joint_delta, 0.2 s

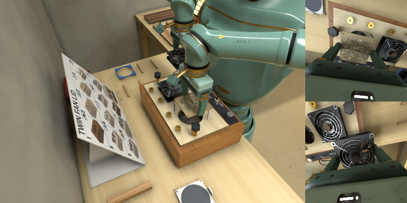R joints 150 35 -111 134 151 -85 129, 318 -120 205, 0 0 -100, -33 -95 0, 91. L joints 130 19 -107 99 146 -96 83, 460 50 184, 0 0 -100, -33 -94 0, 91. Torso joints 269. Base. Camera 843 323 660, -44 -55 -71, -74 67 -6

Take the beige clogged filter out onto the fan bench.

R500498501498501500500490 L515561495525513475478490 B500500500
